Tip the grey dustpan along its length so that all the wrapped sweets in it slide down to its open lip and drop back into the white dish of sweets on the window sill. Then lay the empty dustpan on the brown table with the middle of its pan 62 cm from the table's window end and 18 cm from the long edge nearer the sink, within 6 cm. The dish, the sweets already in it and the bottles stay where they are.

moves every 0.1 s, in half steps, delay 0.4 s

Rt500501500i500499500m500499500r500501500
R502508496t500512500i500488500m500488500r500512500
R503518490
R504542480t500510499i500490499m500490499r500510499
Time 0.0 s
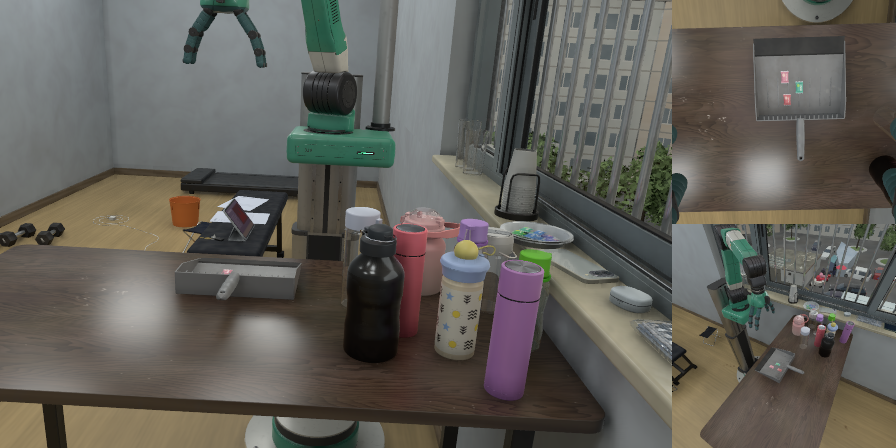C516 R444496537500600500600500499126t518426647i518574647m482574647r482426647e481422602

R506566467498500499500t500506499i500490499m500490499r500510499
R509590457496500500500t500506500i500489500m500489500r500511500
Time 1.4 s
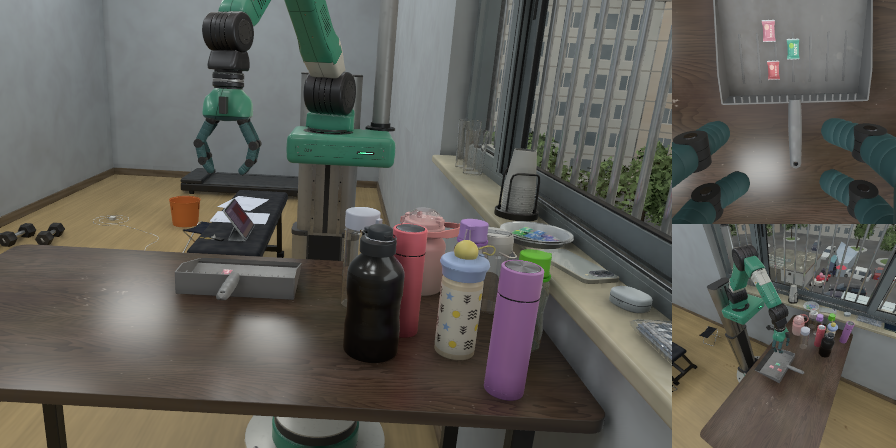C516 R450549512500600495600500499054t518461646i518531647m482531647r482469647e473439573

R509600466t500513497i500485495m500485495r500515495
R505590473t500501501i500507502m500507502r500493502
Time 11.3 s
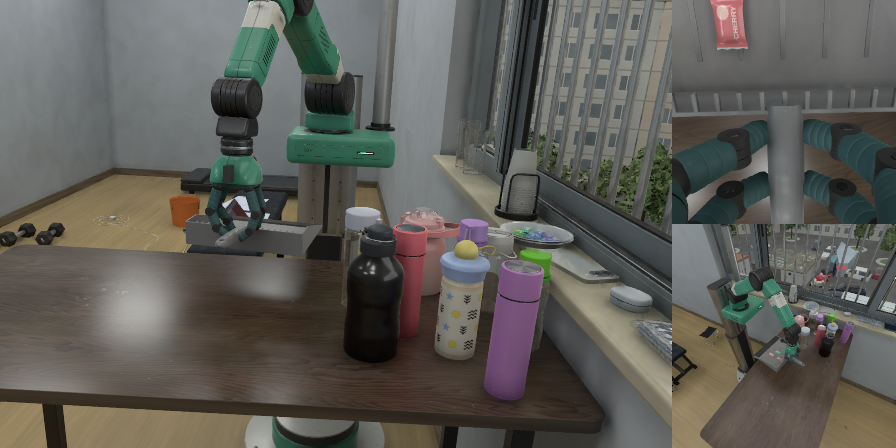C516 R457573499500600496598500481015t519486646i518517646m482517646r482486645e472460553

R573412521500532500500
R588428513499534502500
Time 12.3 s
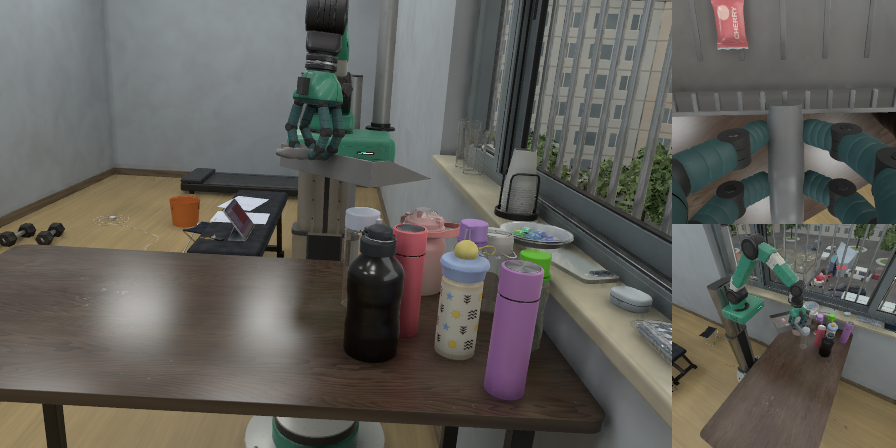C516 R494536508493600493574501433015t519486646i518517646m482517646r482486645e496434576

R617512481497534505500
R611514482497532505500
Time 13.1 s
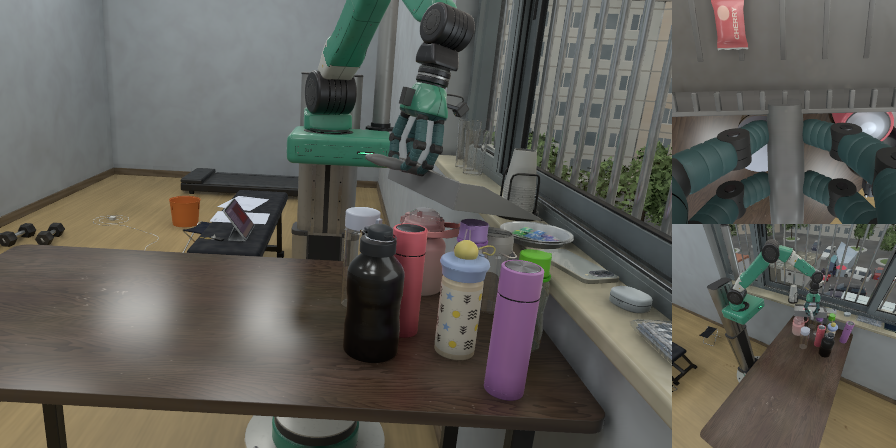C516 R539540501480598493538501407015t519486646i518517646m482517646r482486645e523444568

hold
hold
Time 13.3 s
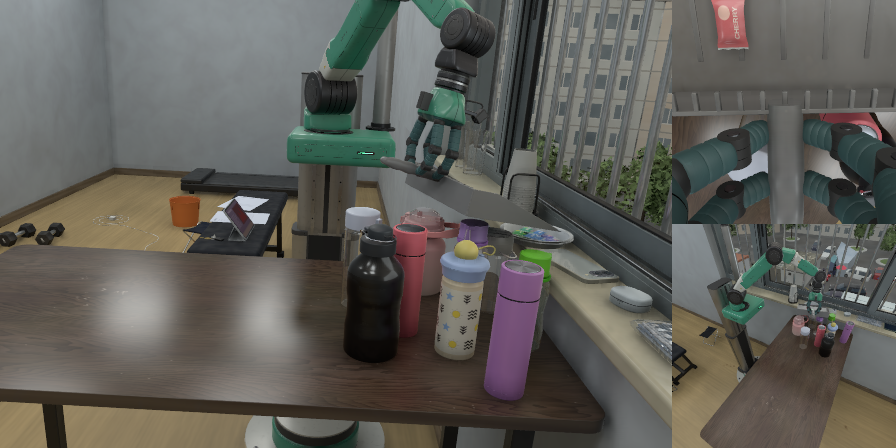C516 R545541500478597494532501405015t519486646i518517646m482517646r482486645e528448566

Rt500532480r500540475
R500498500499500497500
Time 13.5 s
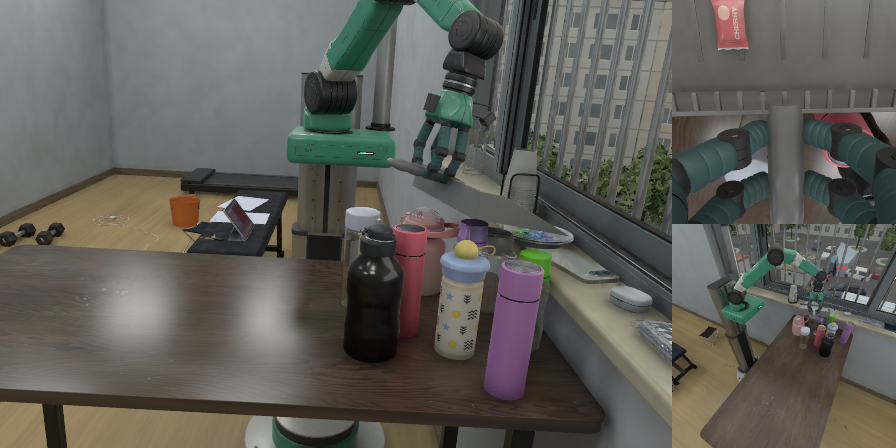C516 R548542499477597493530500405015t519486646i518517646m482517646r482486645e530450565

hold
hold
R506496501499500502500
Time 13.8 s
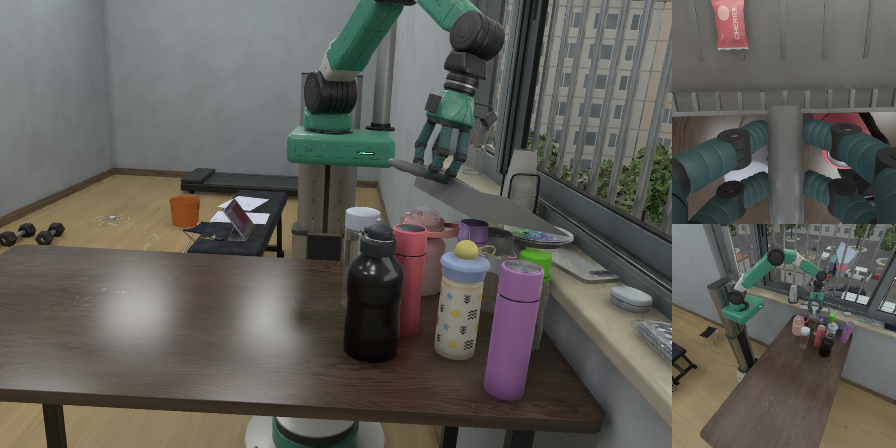C516 R548542499477597493530500405015t519486646i518517646m482517646r482486645e530451565

R512494502498500508500
R516492504496500512500
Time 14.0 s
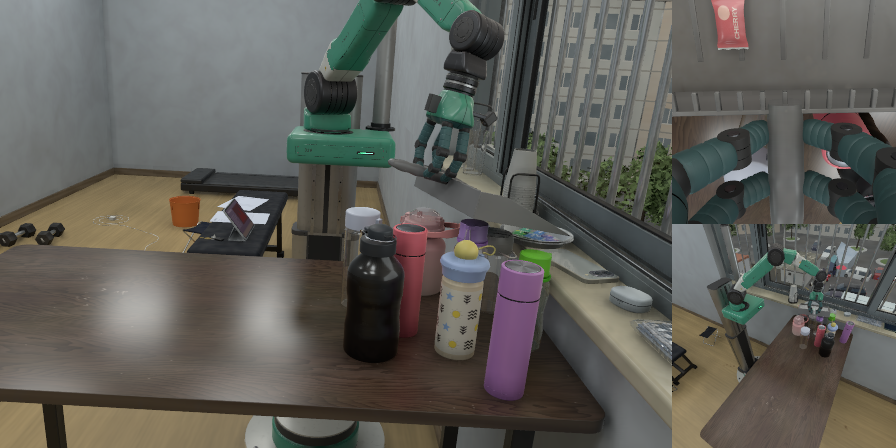C516 R548542499478597493530500404015t519486646i518517646m482517646r482486645e530451565

R518490505496500512500
R512492504497500510500
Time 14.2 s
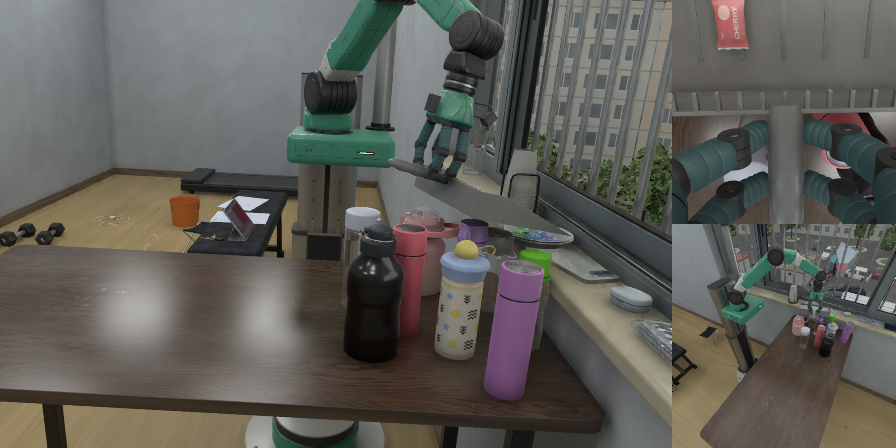C516 R548542499477597493530500404015t519486646i518517646m482517646r482486645e530450565

R508494502499500506500
R506496501498500504500
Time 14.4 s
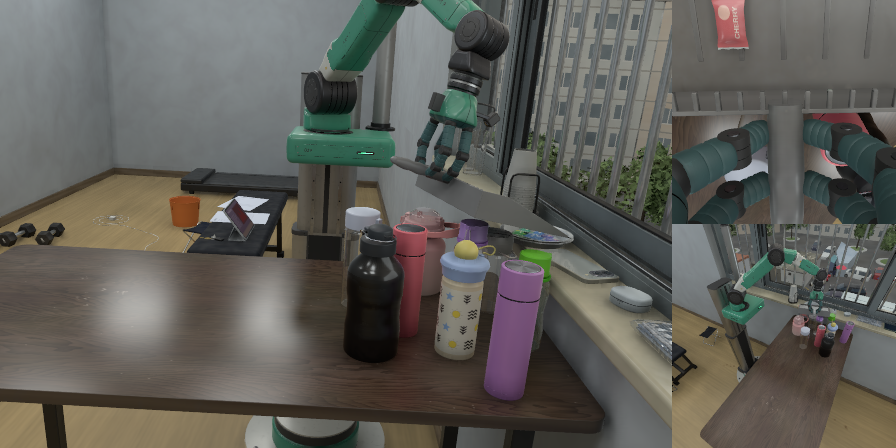C516 R549541499474596492530500404015t519486646i518517646m482517646r482486645e532451565

R506496501499500502500
R507496504498500504500
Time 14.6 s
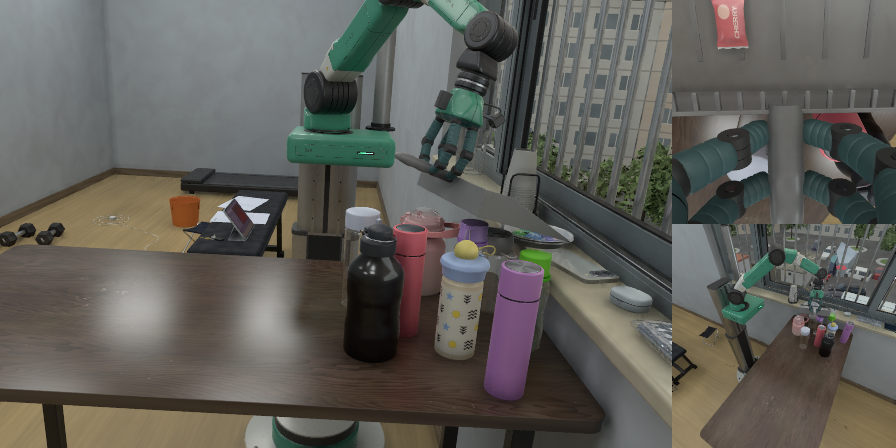C516 R551540500469595490530500404015t519486646i518517646m482517646r482486645e534452566

R505494503498500504500
R505494503500500504500
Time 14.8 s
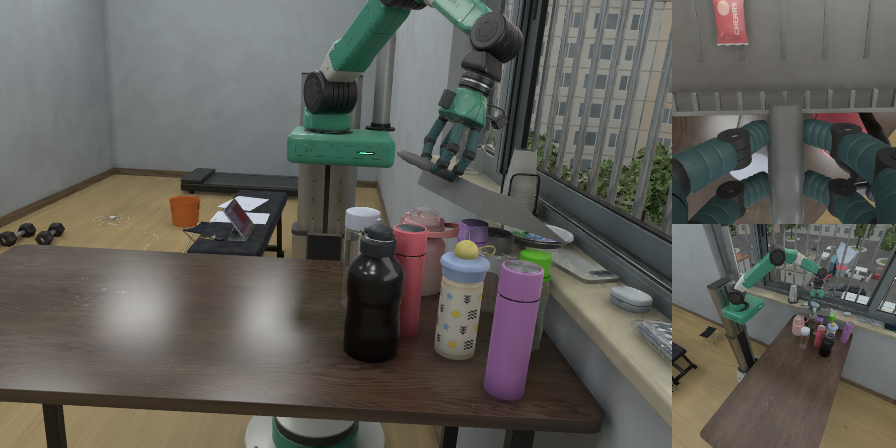C516 R551540500467594490529500404015t519486646i518517646m482517646r482486645e535452566

R505496503501500503500
R506494501499500502500
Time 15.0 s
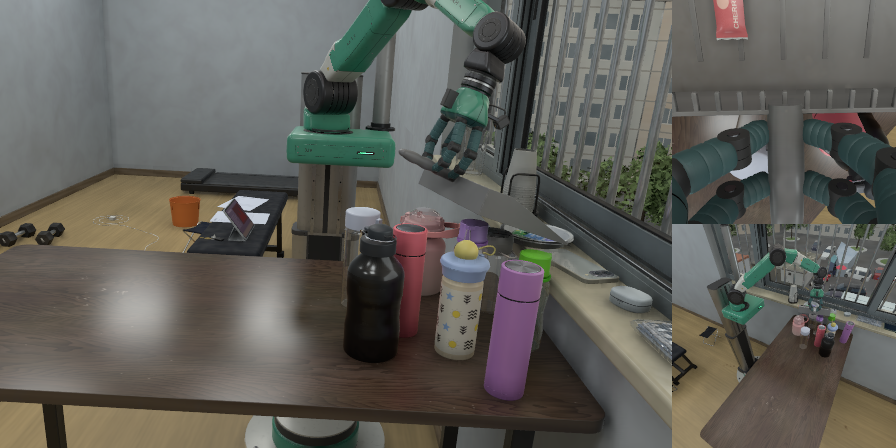C516 R552540500466593489530500404015t519486646i518517646m482517646r482486645e536453566

R506492501498500504500r500539476
R507490504498500504500
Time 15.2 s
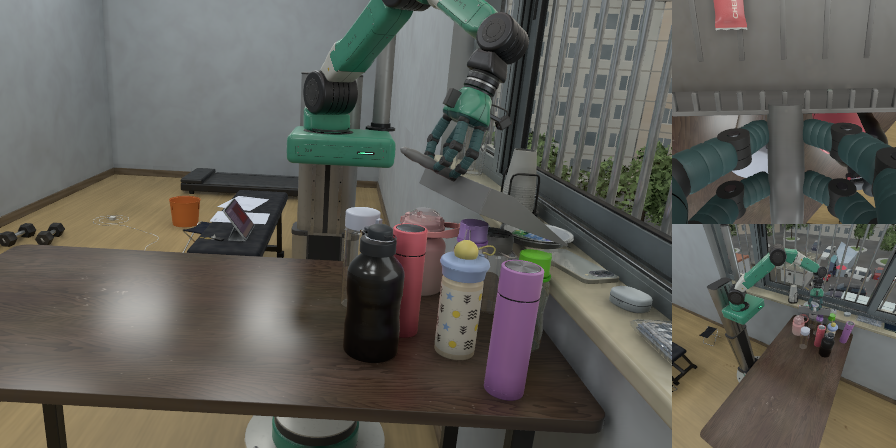C516 R552539500464592488530499404015t519486646i518517646m482517646r482486645e537453567

R507490504500500504500
R506490501498500504500
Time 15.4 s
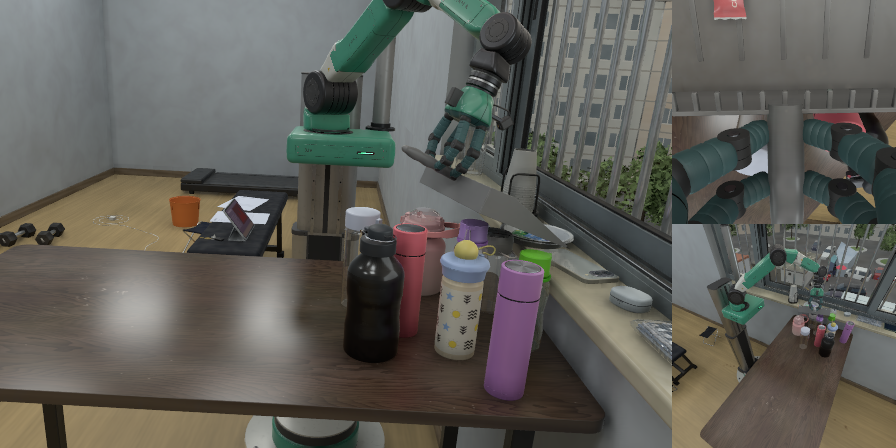C516 R553539500462592488530500404015t519486646i518517646m482517646r482486645e538453567

R506490501498500504500
R508490502
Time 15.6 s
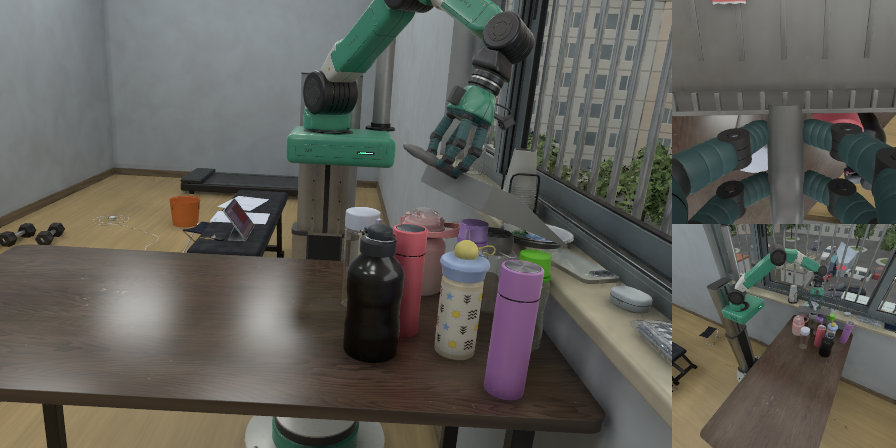C516 R554538501460591487530500404015t519486646i518517646m482517646r482486645e539454567

R508488502500500504500
R509486505499500506500
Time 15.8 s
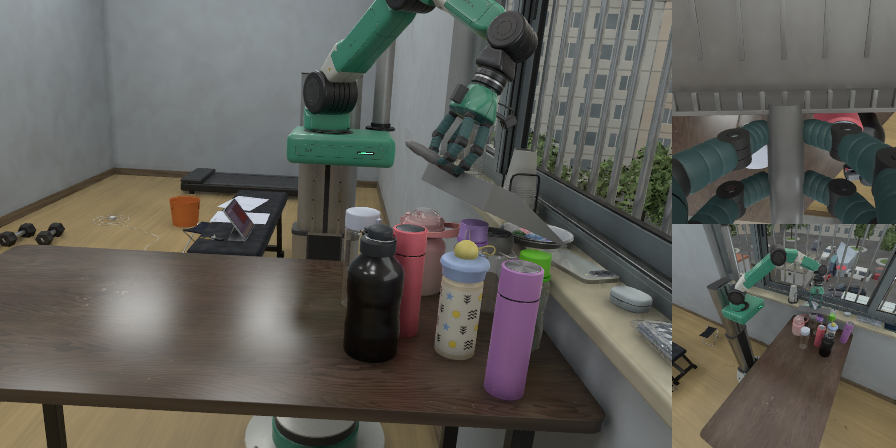C516 R554537501459590487530500404015t519486646i518517646m482517646r482486645e540454567

R512484504498500508500
R513482505498500508500
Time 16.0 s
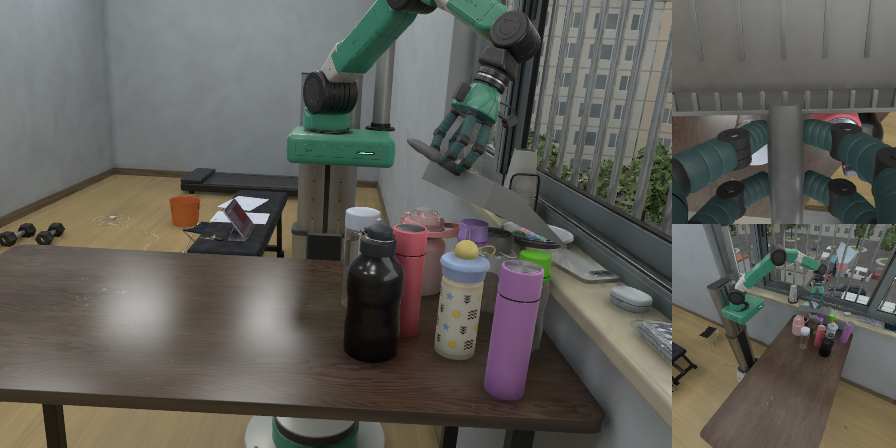C516 R555536501458589486530499404015t519486646i518517646m482517646r482486645e541454568

R513482505498500508500
R510488503
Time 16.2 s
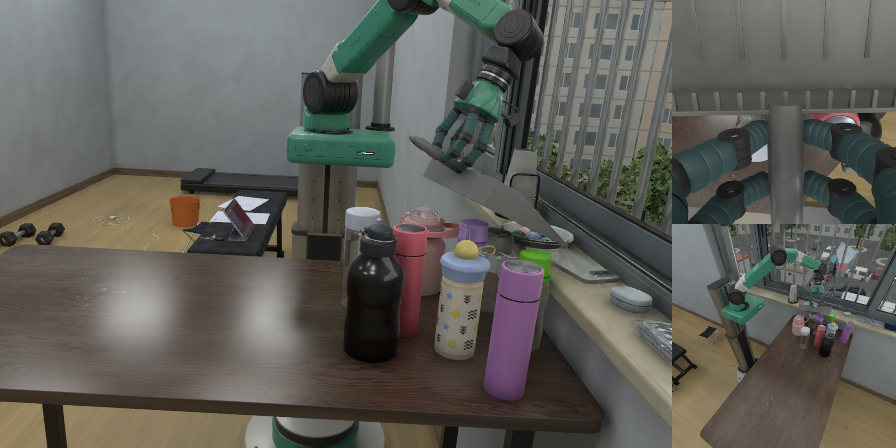C516 R555535501456589486530500404015t519486646i518517646m482517646r482486645e541455568

hold
hold
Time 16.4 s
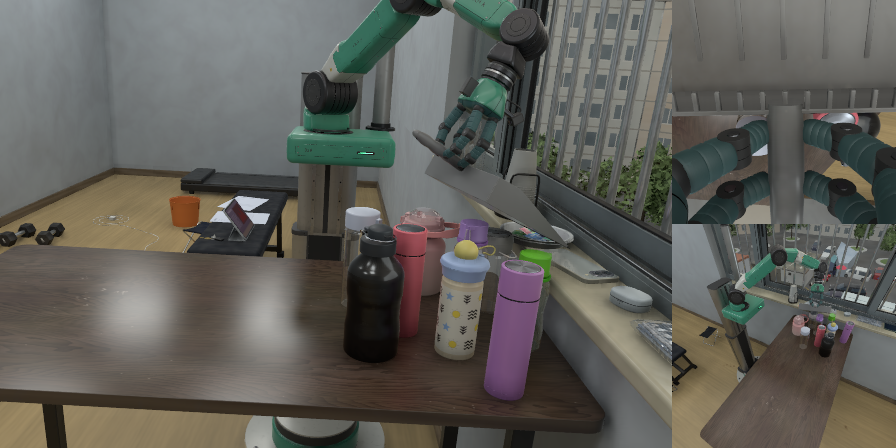C516 R557534501453587485530500404015t519486646i518517646m482517646r482486645e543455568

hold
hold
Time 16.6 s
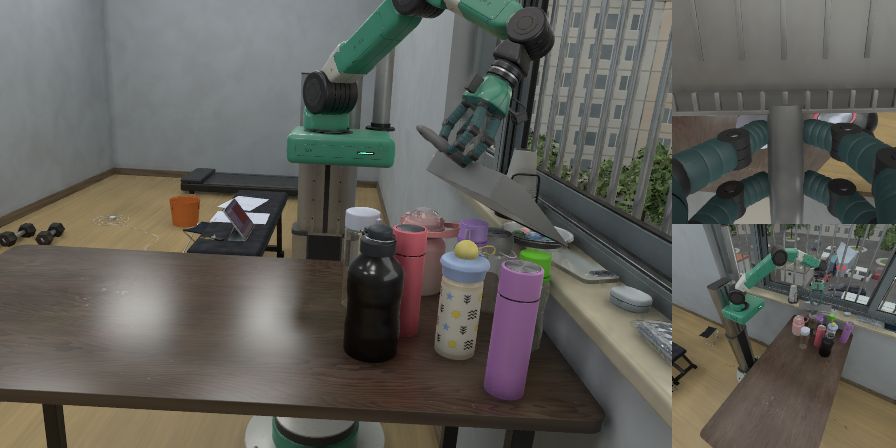C516 R558532502450585485530500404015t519486646i518517646m482517646r482486645e544456569

R493496501499504497500
R479490500501510494500
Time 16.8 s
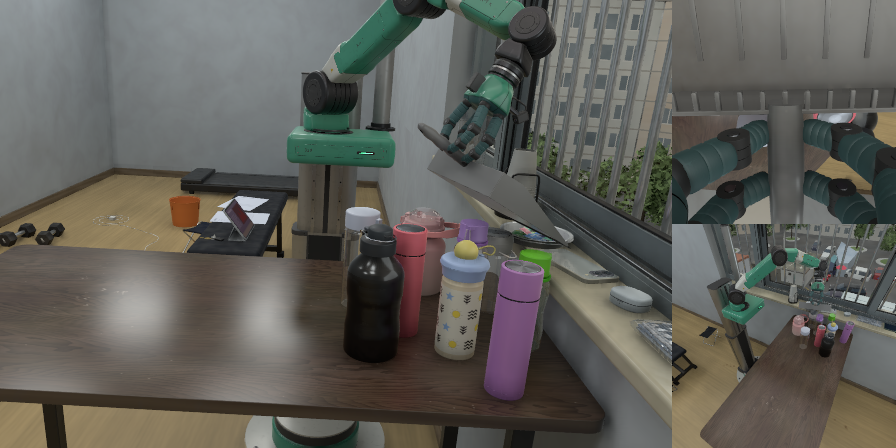C516 R558532502450585485530500404015t519486646i518517646m482517646r482486645e545456569

R458484498504518488500
R442480498503526486500t499533479i500455469r500539477
R426478499502532483500
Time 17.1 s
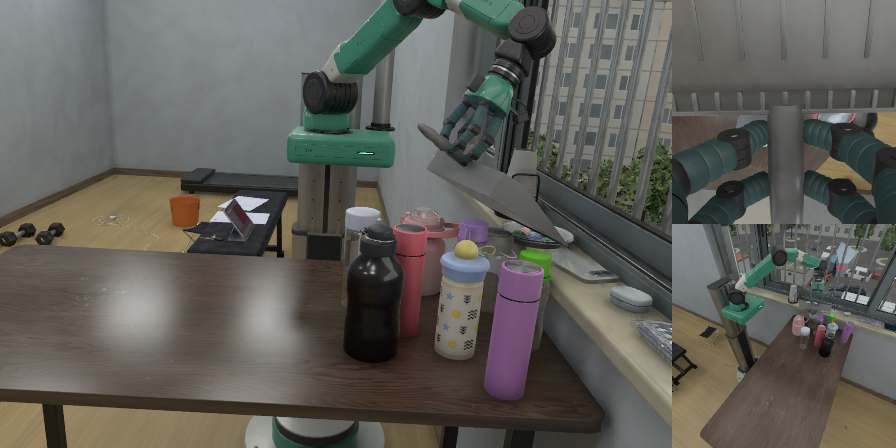C516 R558532502450585485530500404015t519486646i518517646m482517646r482486645e545456569

R419480500503536481500
R415482498501538480500
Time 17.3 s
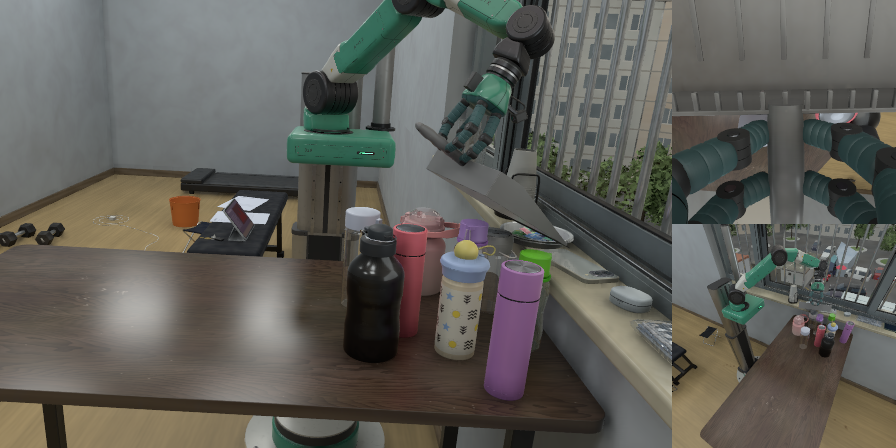C516 R556531502451586486527500404015t519486646i518517646m482517646r482486645e543455569

R416486496500538482500
R416486496500538484500
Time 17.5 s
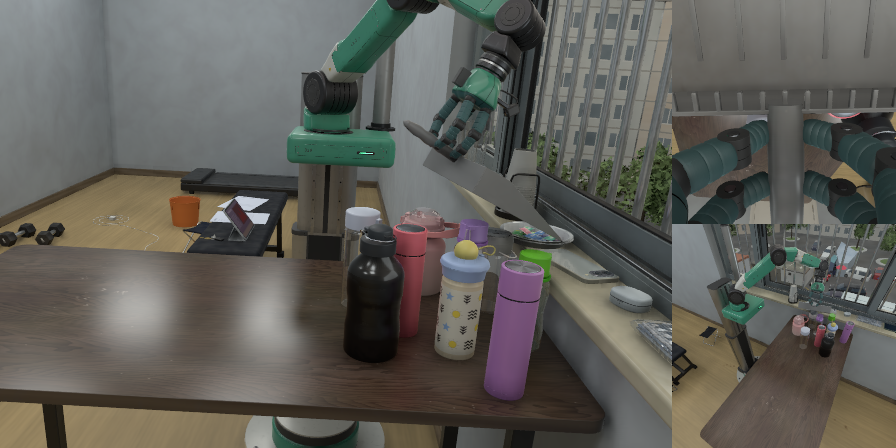C516 R551529502454588491518500402015t519486646i518517646m482517646r482486645e539453568

R416486496497536485500
R413488497495538484500
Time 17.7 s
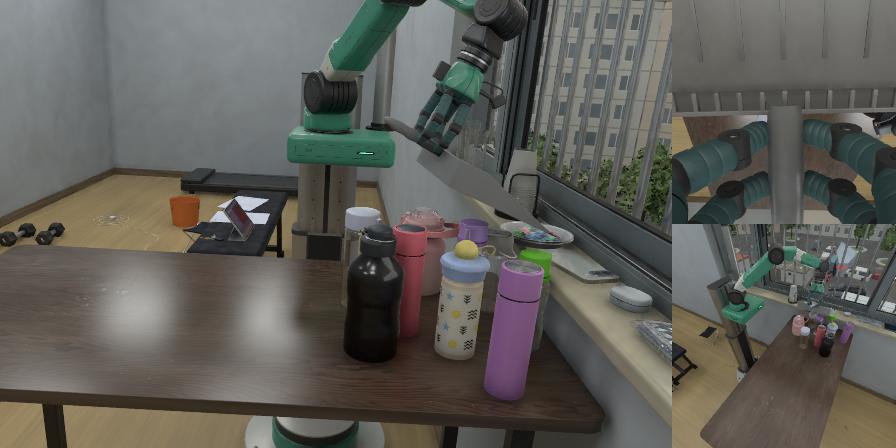C516 R541527502460592499502500400015t518486646i518517646m482517646r482486645e529449566

R413488497495538484500
R413488497495538484500
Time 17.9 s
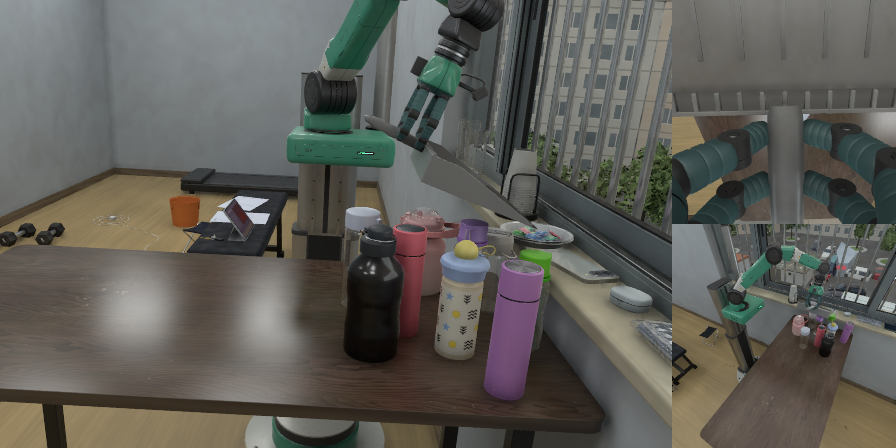C516 R532526502466594504489500401015t518486646i518517646m482517646r482486645e523447566

R414488495493538483500
R414490495491538484500
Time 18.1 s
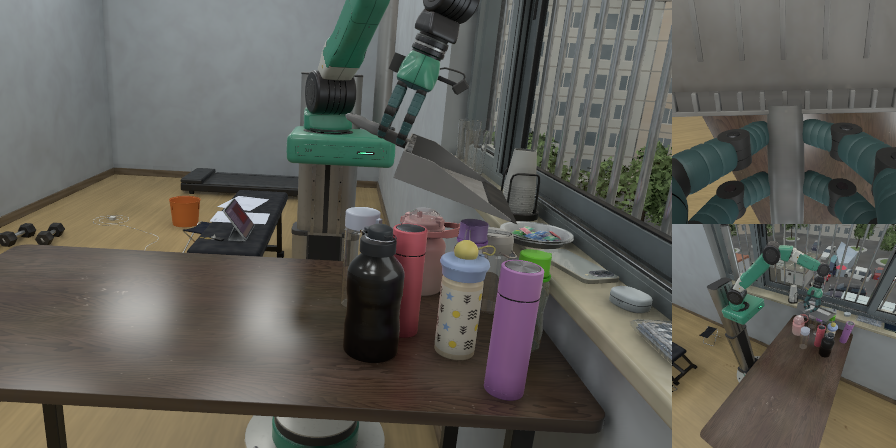C516 R526525501470595506479500402015t518486646i518517646m482517646r482486645e520445566

R414494495490536485500
R414498495489538487500
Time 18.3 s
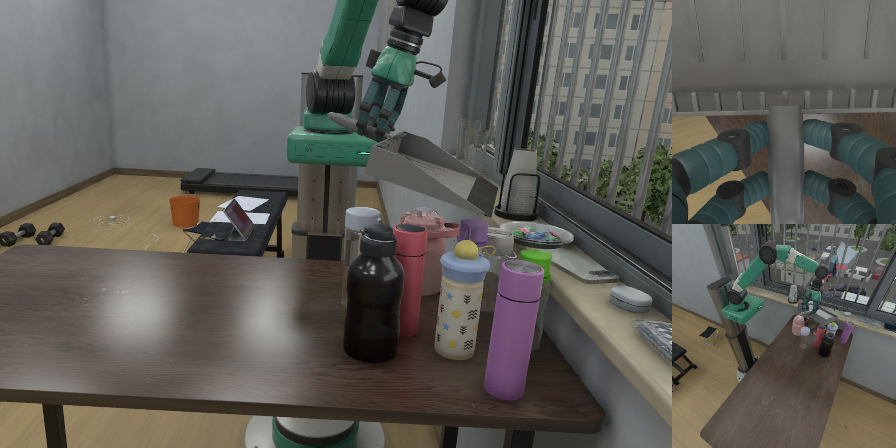C516 R517524501476597509466500406015t518486646i518517646m482517646r482486645e514443566

R416502496490538488500
R418508497490538490500
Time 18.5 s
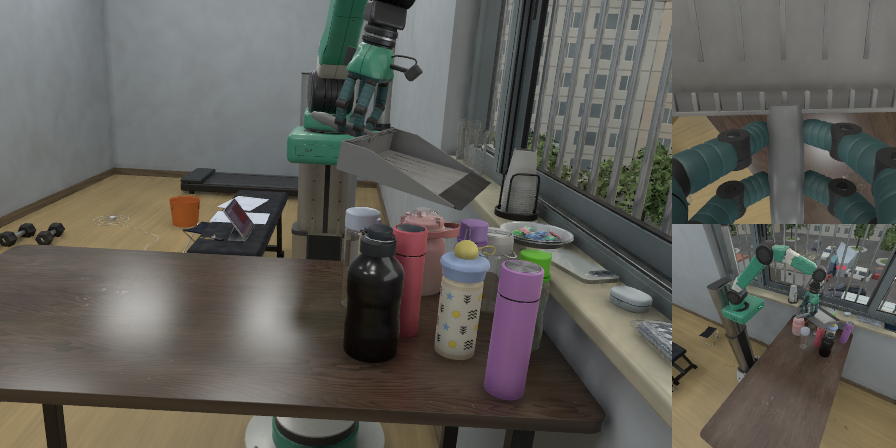C516 R506523500484598509451500413015t518486646i518517646m482517646r482486645e504441567

R419516495490538490500
R420526496489538492500
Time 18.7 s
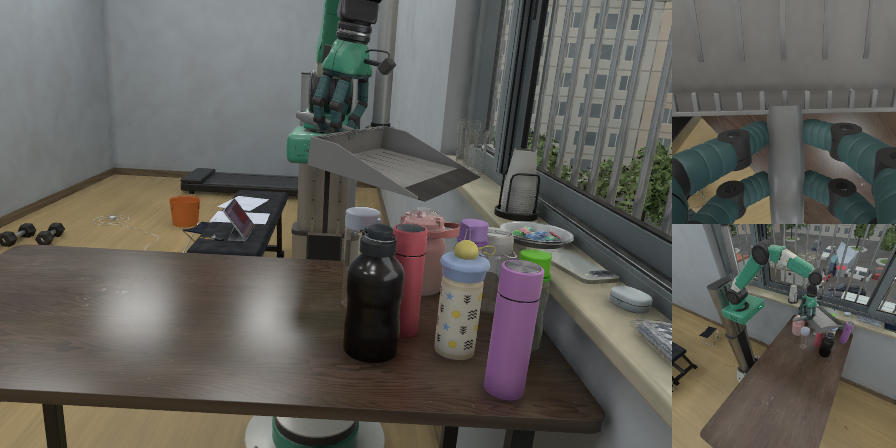C516 R500523500489599508443500418015t518486646i518517646m482517646r482486645e501440567

R421538494489540494500
R426552494491540495500
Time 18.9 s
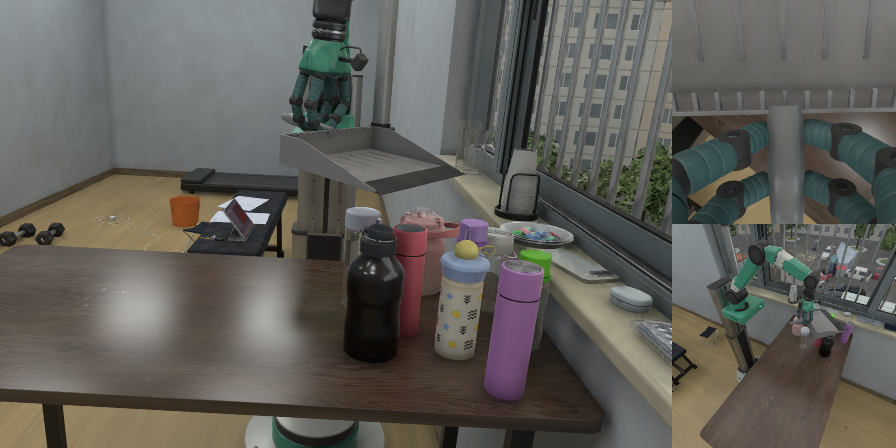C516 R491523499494600506432500427015t518486646i518517646m482517646r482486645e496440568

R430570495493540496500
R437584496496538498500
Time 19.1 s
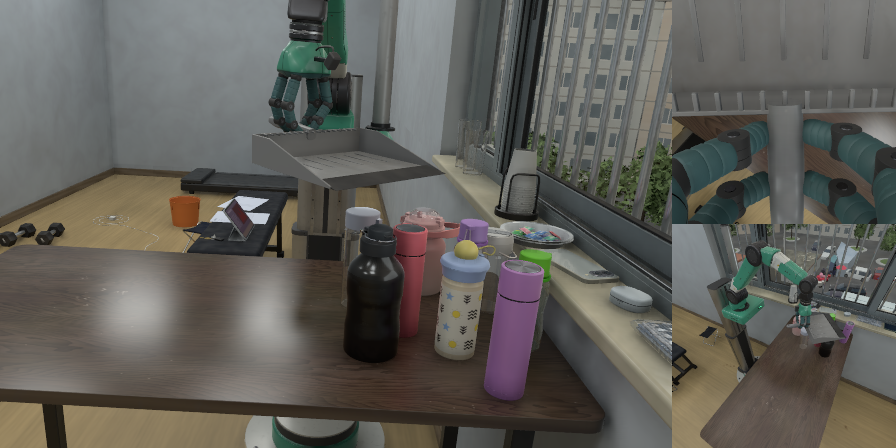C516 R483525499497600503423500436015t518486646i518517646m482517646r482486645e491439568

R445596498500536500500
R454604496502532501500
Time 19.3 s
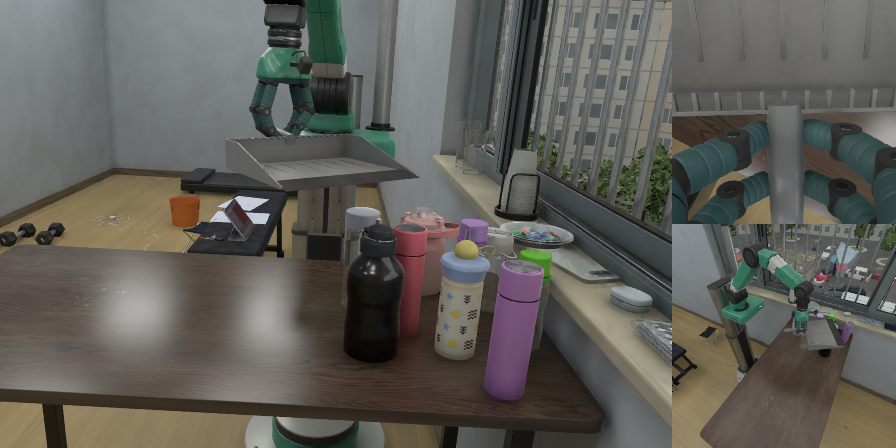C516 R473530498500600500413500451015t518486646i518517646m482517646r482486645e484441567

R462610495502528501500
R471612496502522501500
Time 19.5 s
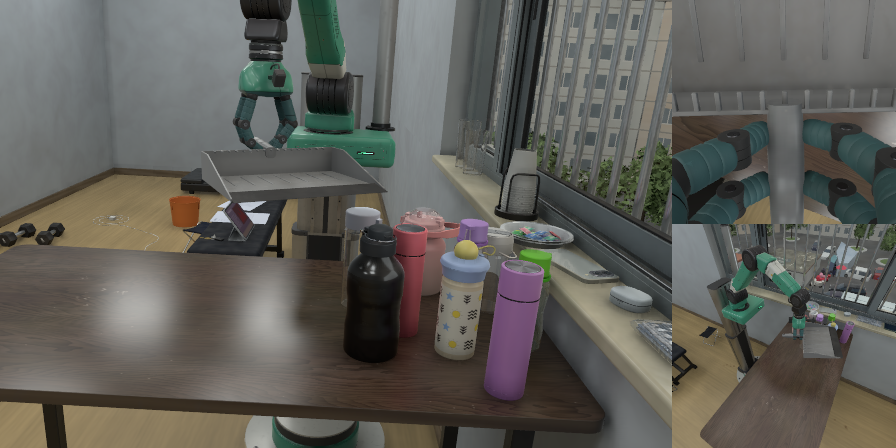C516 R466538497501600498407500464015t518486646i518517646m482517646r482486645e480445564

R476614498504520502500
R483614498504518502500
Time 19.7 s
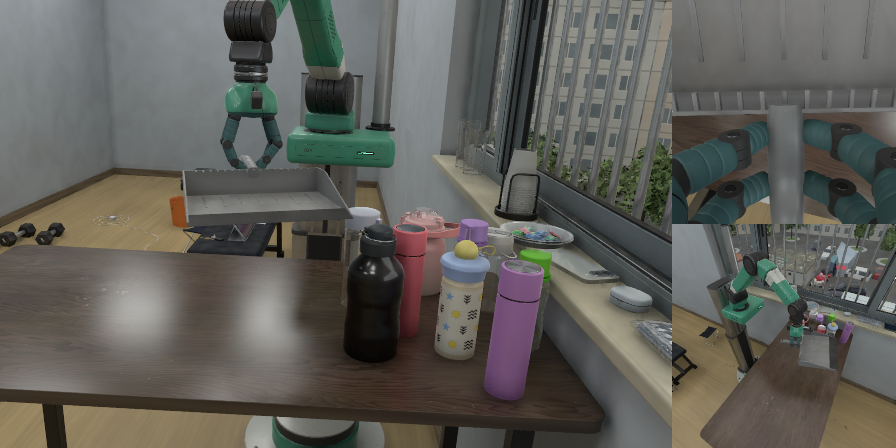C516 R462545497501600499404501473015t518486646i518517646m482517646r482486645e478447562

R488616498504516500500t501533478m500458473r500538478
R490606497504510500500
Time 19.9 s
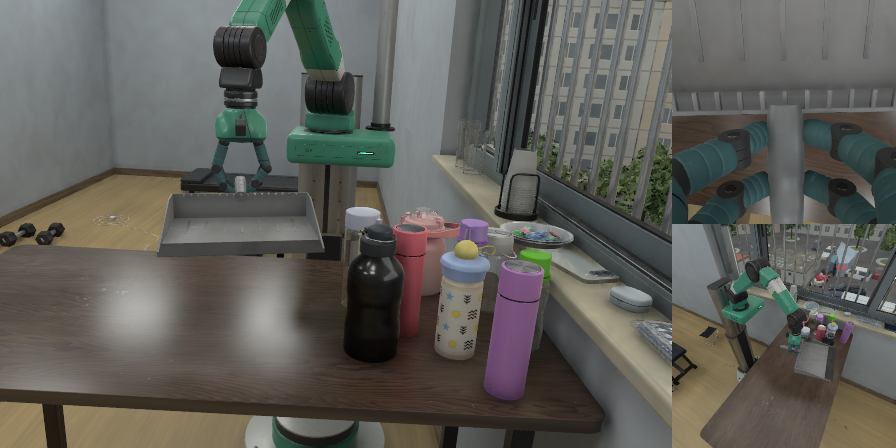C516 R458557497501600500401501483015t518486646i518517646m482517646r482486645e475453558

R494598499502508501500
R496578500500504500500
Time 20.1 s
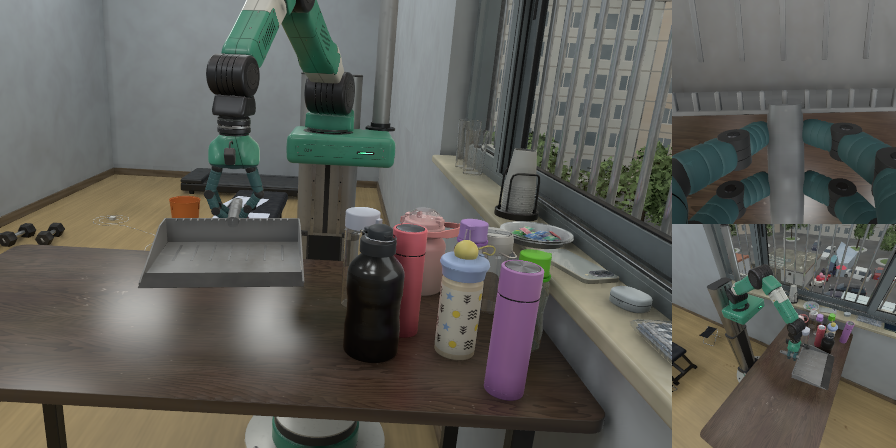C516 R455568496500600502400501491015t518486646i518517646m482517646r482486645e473460553

R497558501
R500536500497502501500
